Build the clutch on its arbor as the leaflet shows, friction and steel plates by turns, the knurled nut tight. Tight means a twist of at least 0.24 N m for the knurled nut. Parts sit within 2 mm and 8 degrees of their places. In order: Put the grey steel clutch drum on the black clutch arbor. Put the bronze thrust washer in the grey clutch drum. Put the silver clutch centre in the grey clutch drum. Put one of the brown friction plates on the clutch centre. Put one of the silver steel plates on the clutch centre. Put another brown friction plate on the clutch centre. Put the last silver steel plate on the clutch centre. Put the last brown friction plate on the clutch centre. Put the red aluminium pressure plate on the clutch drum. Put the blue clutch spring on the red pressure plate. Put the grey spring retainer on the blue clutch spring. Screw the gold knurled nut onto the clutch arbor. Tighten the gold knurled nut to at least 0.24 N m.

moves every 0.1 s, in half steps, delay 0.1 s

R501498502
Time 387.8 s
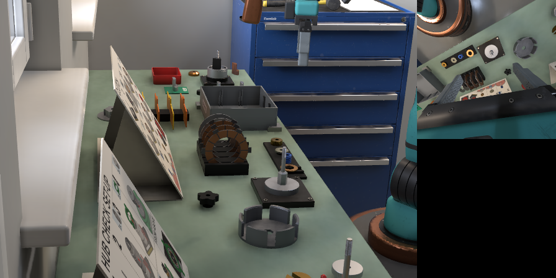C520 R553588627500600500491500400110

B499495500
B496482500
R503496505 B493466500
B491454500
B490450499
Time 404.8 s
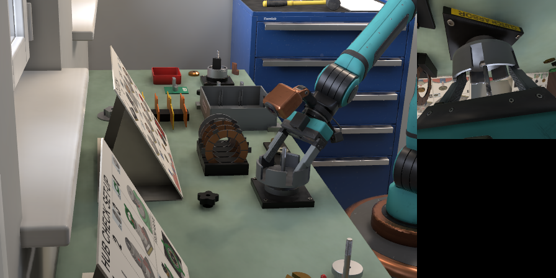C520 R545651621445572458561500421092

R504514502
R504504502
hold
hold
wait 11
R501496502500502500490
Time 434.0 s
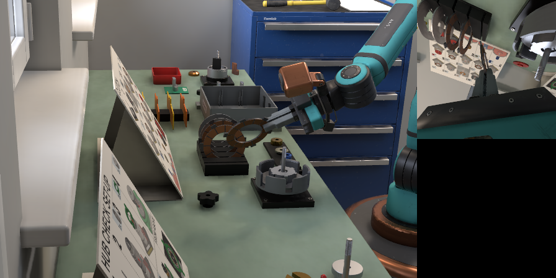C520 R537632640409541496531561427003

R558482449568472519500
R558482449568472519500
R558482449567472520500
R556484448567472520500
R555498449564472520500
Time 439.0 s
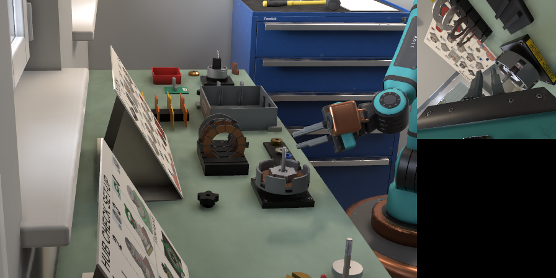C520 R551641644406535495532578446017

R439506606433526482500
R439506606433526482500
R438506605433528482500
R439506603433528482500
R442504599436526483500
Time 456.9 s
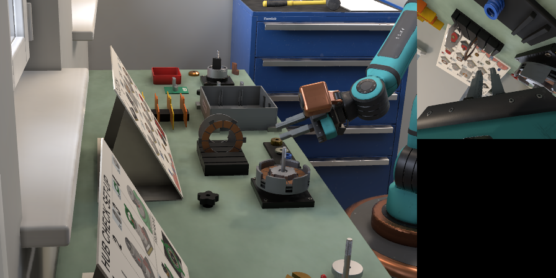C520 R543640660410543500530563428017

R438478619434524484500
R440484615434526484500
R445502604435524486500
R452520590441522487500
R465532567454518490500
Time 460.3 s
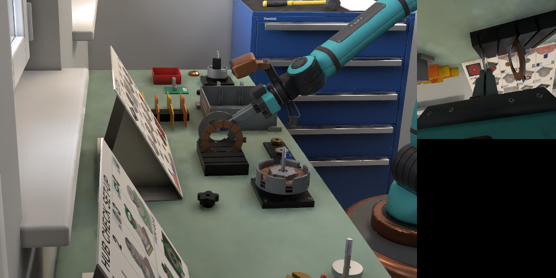C520 R517644689417554489514501401002

R514390478524484515500
R525386462541474521500
R536398442552466528500
R545416427556462530500
R552442412557462531500
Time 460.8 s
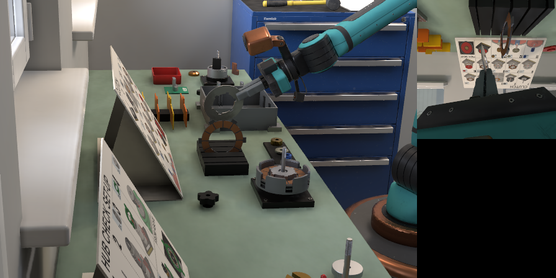C520 R522624681412545487528530409002

R558458401559462530500
R563470390559462530500
R567476388559462530500
R567482388559462530500
R567490388558460529500
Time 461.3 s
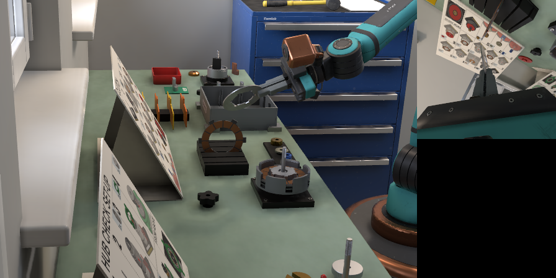C520 R535618659408532480538570440002

R566502390558460529500
R565518392558460529500
R564534394559462530500
R562548395556462530500
R559564405552464528500
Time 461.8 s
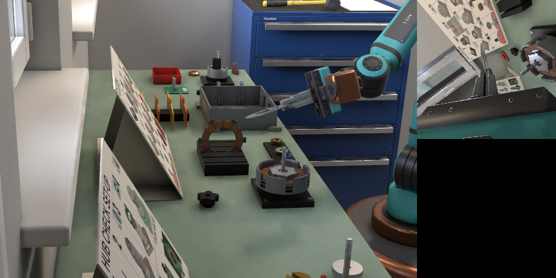C520 R548622637409524467531594485002

R551578418544470523500
R535590445532478515500
R519594471517488508500
R508580490
R504562499
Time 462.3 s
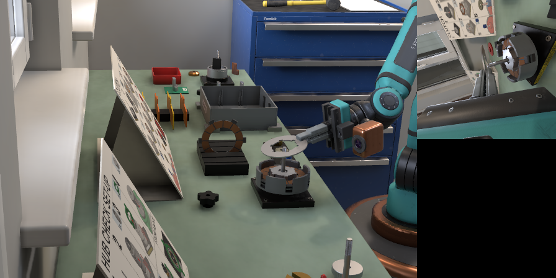C520 R554639626412523459521597510002

R504536502
hold
hold
R501498502
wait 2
R500502500
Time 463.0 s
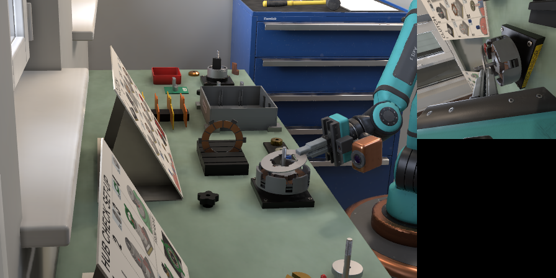C520 R554644626412523458521597510002

R500510500
R500516500499500503500
R501518502
R501516502
R501514502
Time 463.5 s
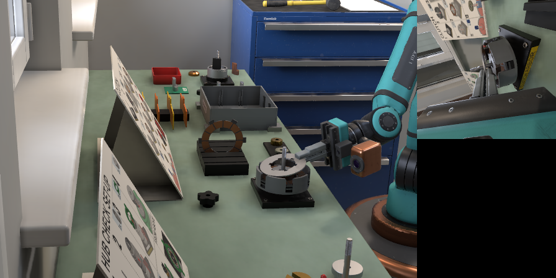C520 R554647626412522458520598510002

R501510502
hold
hold
hold
hold
R503496501500500500510
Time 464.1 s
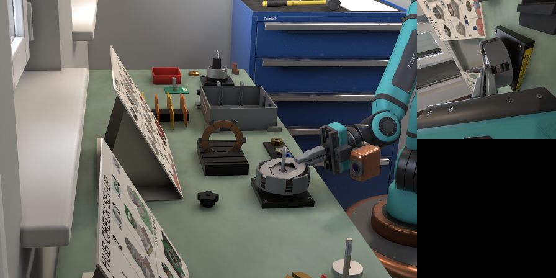C520 R554649626412522458520598510002

R503496501500500500506
hold
hold
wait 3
R514496507
R526492514499500498500
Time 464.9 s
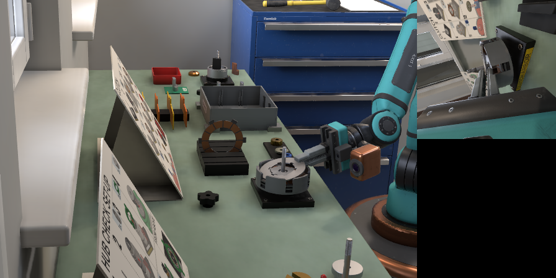C520 R554649626412522459520598510006

R543482524496502498500
R550472531491506494500
R531460535477518487500
R501452538463528477500
R475458546452534472500
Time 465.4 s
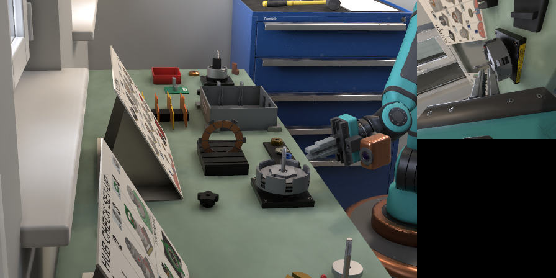C520 R560643631410524463526596497006

R462468554448538470512
R453482563448538470500
R448490566448540470500
R448494569448540470500
R446496570447540468500
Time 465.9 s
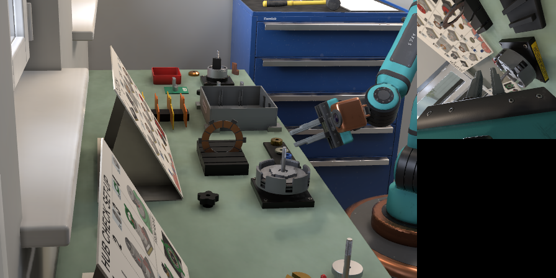C520 R550640643408533477540580455018

R447498572447540468500
R448498569448538470500
R449498568448538470500
R449498568448540470500
R448496566448540470500
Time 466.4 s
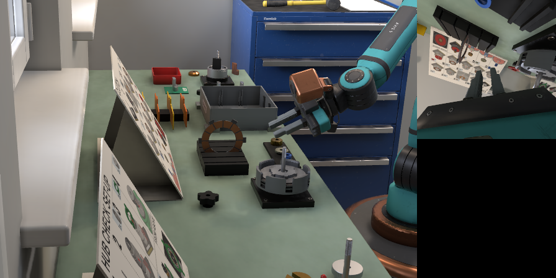C520 R539640657413548487537546420018

R448498566448540470500
R450498565448538470500
R452498561452536472500
R461496550460530476500
R472496538472522483500
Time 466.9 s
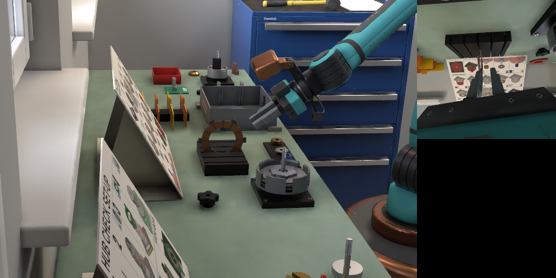C520 R529640670422562490519508402018

R486496522483514490500
hold
hold
R501498502
hold
hold
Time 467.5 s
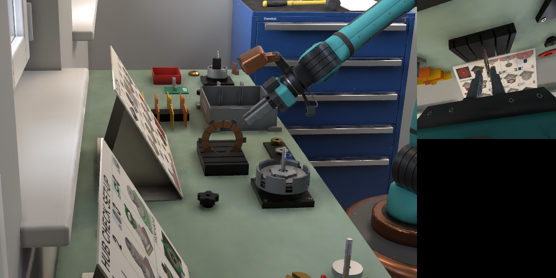C520 R526640672424565490513500401018

R493506500
R482516498
R469524497
R466528496
R469524497
R476520500
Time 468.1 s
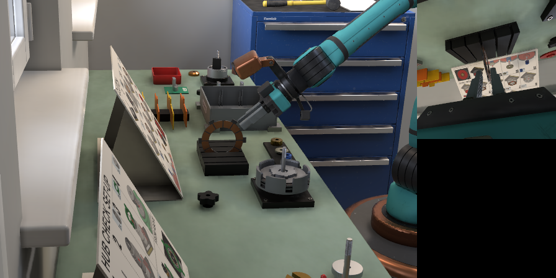C520 R522644672424565490513500401018

R486510500
hold
hold
hold
R501498502498500501482
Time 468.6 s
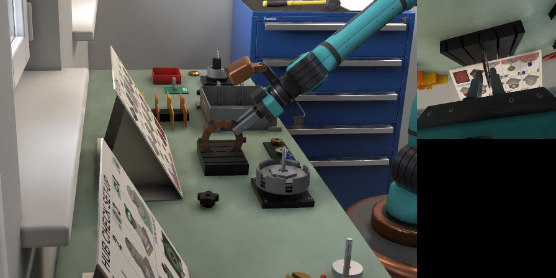C520 R519646671424565490513500401018

hold
hold
hold
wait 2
R503482501
R503464501503500501500
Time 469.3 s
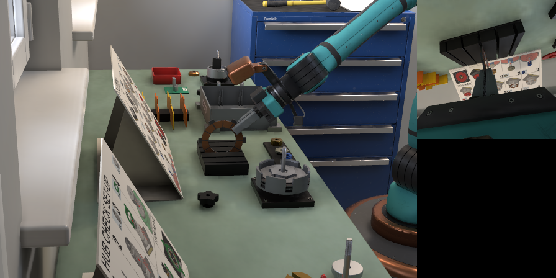C520 R519646671424564489513500401003

R507438493507498503500
R515426483515494504500
R532436462531486510500
R547458442549480515500
R557476428562476521500
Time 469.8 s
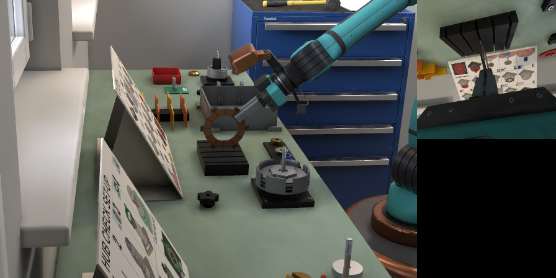C520 R522635668423563493518511402003

R560484421566474523500
R561484418566472523500
R562484417567472520500
R562484417567472520500
R561484415567474520500
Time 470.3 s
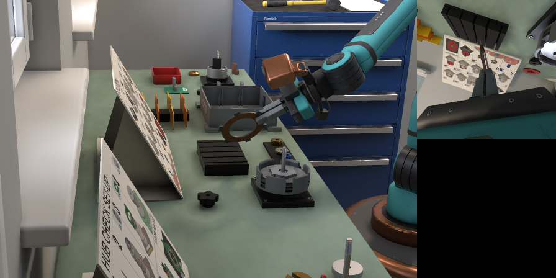C520 R534632651414550505529557423003

R563484414568474522500
R563484414568474522500
R563484414568472522500
R564486416565472521500
R561502418562474521500
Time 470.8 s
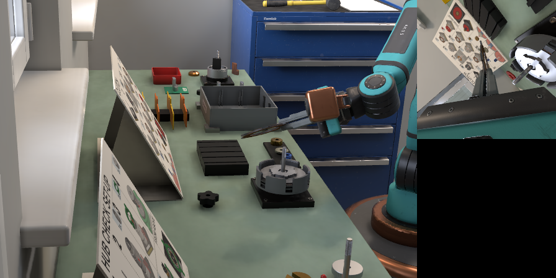C520 R547630634406533508529590466003

R555520427557478520500
R538550448541484514500
R522570471
R509572492
R504560499
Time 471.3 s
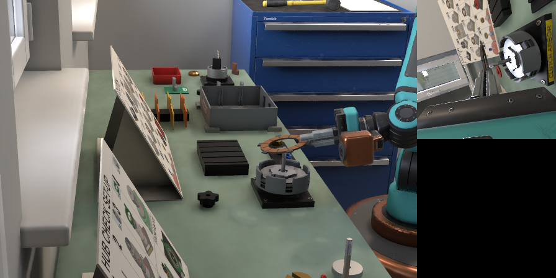C520 R555638622402521504521598499003

R503536501500500500500
hold
hold
hold
hold
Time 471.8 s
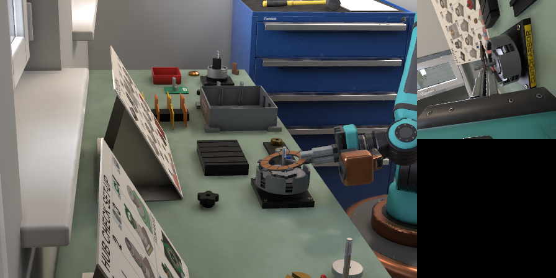C520 R555644621402521504521598499003

R501502502
R499508503501498502500
R499514503
R501516502
R501516502
R503514501
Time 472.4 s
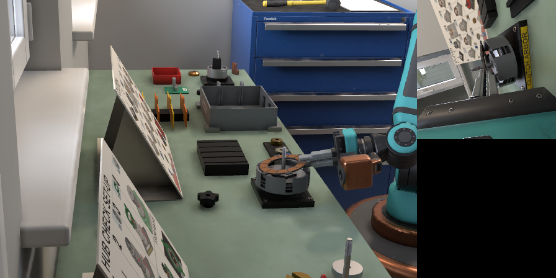C520 R555647622402521503521598500003

hold
hold
hold
hold
R501498502500500500510
R501498502500500500505
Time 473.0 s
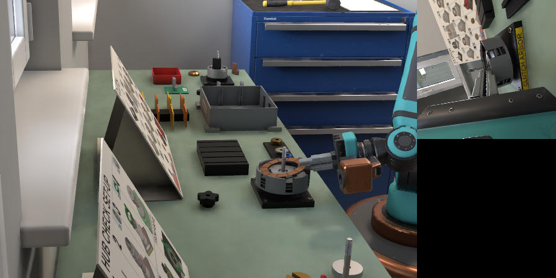C520 R555649621402521503521598500005

hold
hold
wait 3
R517494500
R532490500
R547478498498500497500
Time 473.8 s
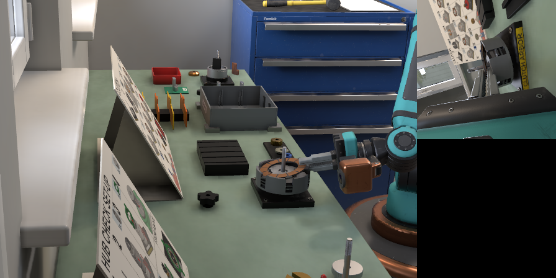C520 R557648621402521503521598500006

R544464494494502492500
R510438486488502482500
R466420475478504471500
R417428462468506466500
R383456448459506465540
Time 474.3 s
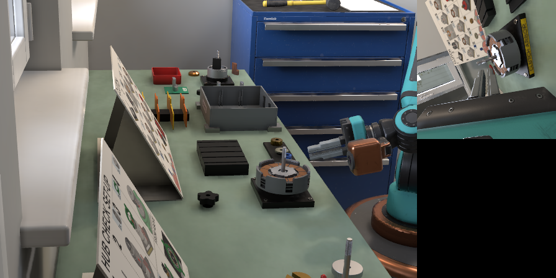C520 R556637618406534503534594489006

R364486437456506467540
R354504434453506469540
R353514432452506472526
R352518433452506472500
R352518433452506472500
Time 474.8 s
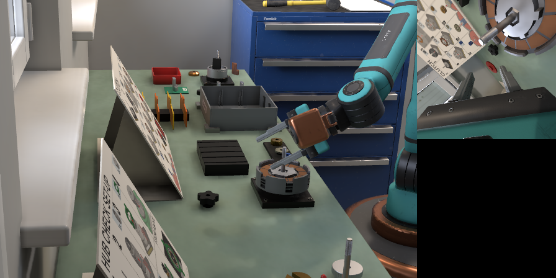C520 R527638604416554493552575460056

R351518432452506472500
R352518431451506473500
R352518431451506473500
R352516431452506472500
R352516431453506474500
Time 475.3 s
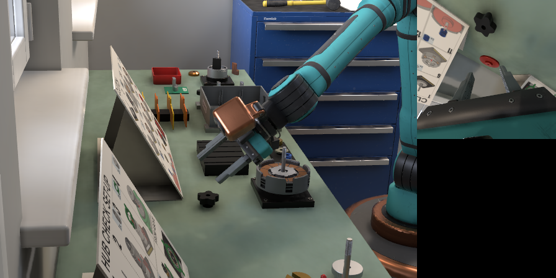C520 R497642589428565477562545436056

R352518431453506474500
R355522431452506475500
R369530438452504479500
R389538447454504482500
R421540461464502490500
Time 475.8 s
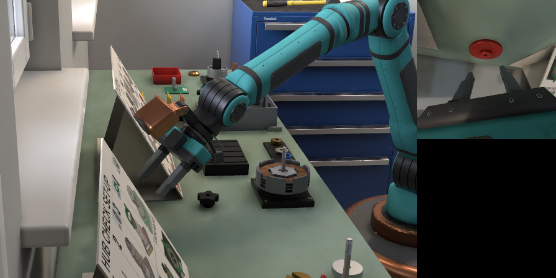C520 R468647576439567458564511424056

R450534476474502493500
R475522488
hold
R497502499496500501500
R501498502498500501500
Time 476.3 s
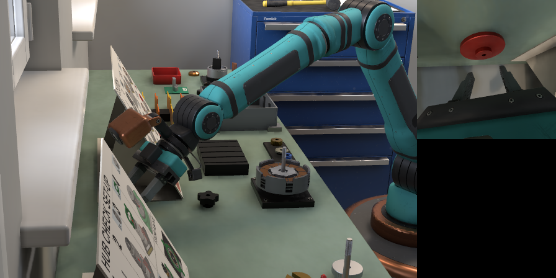C520 R461652572440563451564500423056

R503498501
hold
hold
R500506500
R498518497
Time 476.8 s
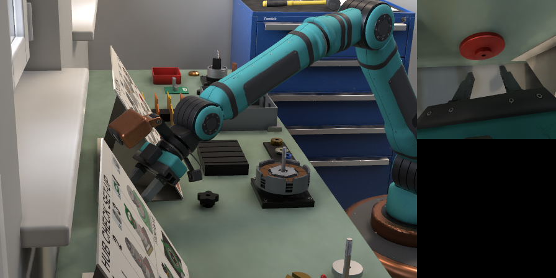C520 R461652572440563451564500423056

R494532494
R493538493
R494538494
R497532495
R498526497
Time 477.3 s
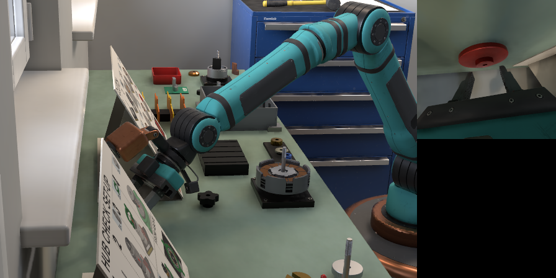C520 R460660571440563451564500423056

R498522497
R497514499
hold
hold
hold
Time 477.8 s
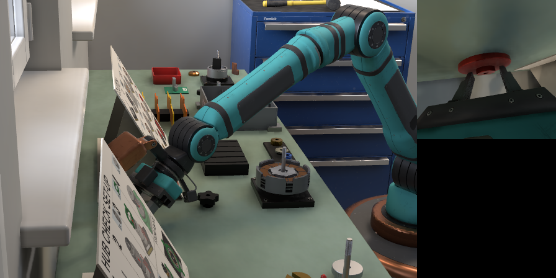C520 R459663570440563451564500423056

R503496501500500500460
R503496501500500500460
R503496501500500500460
R501496502500500500490
R501496502500500500490
R501496502500500500490
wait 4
R503480501
R507464503
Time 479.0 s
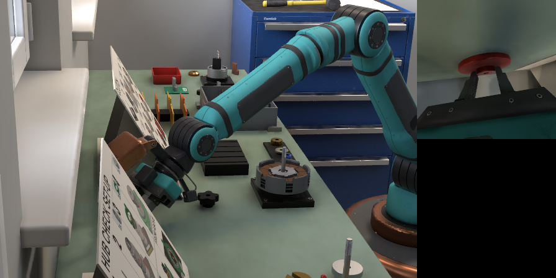C520 R459663570440563451564500423039

R527442515
R554430531498498501500
R588426552
R615428567498496501500
R631436576500496500500
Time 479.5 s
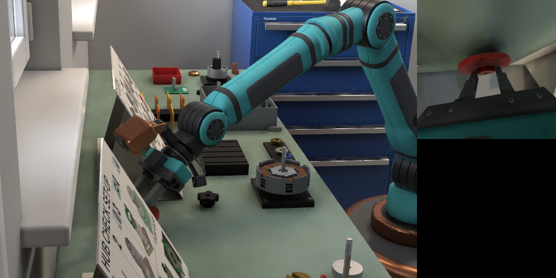C520 R468652575440563450564500424039

R636440580502496499500
R637442582502496499500
R638442580502496499500
R638442580500496500500
R638442580500496500500
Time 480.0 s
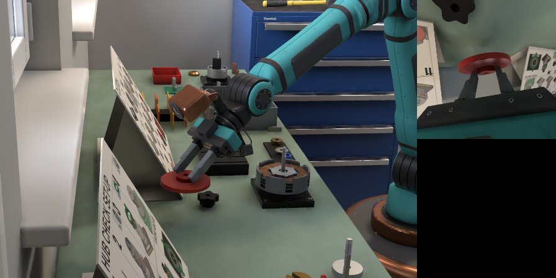C520 R495641592442563448567500425039

R638442580499494498500
R638444580
R641452581502496499500
R641464581502496499500
R635484578502496499500
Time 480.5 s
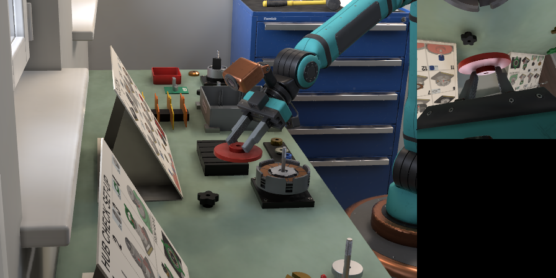C520 R523630608443563446569500427039

R620500571
R593510556500496500500
R566510537
R538506520
hold
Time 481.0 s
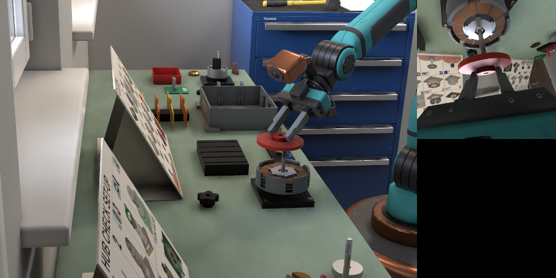C520 R544631620445563445571500429039

hold
hold
hold
R502502503500500500500
R502508503
R502514503502500499500
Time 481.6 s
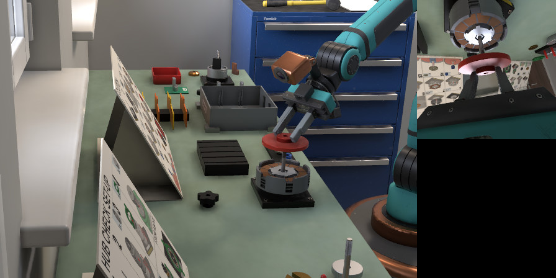C520 R545632621445563445571500429039

R501516502
R501520502
R503526501
R504538502
R504548502
